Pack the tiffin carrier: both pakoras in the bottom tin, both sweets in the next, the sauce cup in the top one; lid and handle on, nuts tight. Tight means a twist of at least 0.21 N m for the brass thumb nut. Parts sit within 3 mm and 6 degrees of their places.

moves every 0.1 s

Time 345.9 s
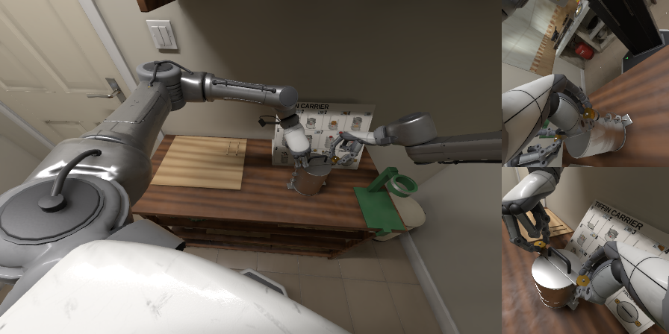C551 R583620360469594485458500591019t515531634i525567635m506567634r489545563e628525276 L545620355533594509474500597019t516468634i526433635m506434635r489453560e442551360 E525551

R500499498500524500500t501523493r500501497 Lt493471489
R501499498501524500500t502524492i498489496m500490496 Lt493471489
R501499497501524499500t502528490i498487495m500489495r500501498 Lt493471489
R500499497500524499500t502530488i498486494m500487494 Lt493471489
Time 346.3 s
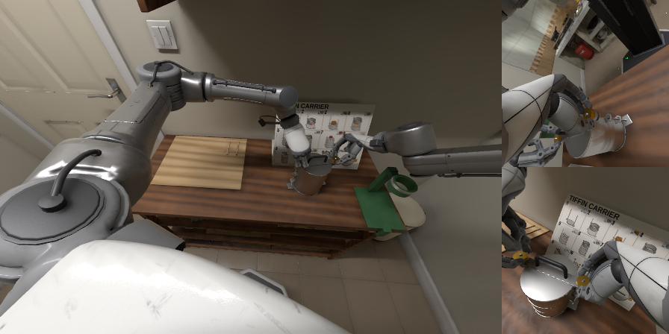C551 R583620360466594497491500600019t516532634i526566635m506567635r489546561e633523271 L545620355533594509474500597019t516468634i526433635m506434635r489453560e442551360 E525551

R500499498500524500500t502531488r499501499 Lt493471489
R500499498500521500500t502530488i497485494m500486494 Lt493471489
R500499498500512500500t502530488i497486495 Lt493471489
Rt502530488 Lt493471489
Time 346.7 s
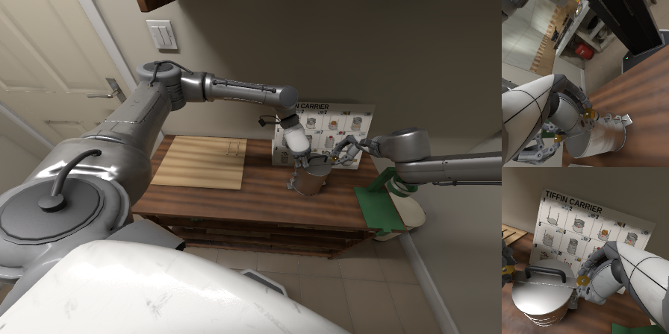C551 R583620360466594505514500599018t516532634i527566635m507567635r488546560e634523269 L545620355533594509474500597019t516468634i526433635m506434635r489453560e442551360 E525551

R500499499500501500500t502530488 Lt492471489
Rt502530488 Lt492471489
Rt502530488i496485494 Lt492471489
Rt502530488 Lt492471489
Rt502530488 Lt492471489
Rt502530488 Lt492471489
Rt501520494i498490497m499491497 Lt492471489
Rt500505499i500498499m500498499 Lt492471489
R500499499500500500500t500499500i500501500m500501500 Lt492471489
